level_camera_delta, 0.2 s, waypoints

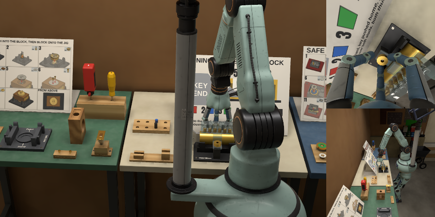R 208 1087 1648, 0 100 7, -5 7 -100, 33, tips 0 -24 147, 17 18 146, -21 12 147. Base. Camera 1163, 0 53 85, 100 -1 0

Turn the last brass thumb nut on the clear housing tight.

R502500500500500500499t500500500i502496500m500500500
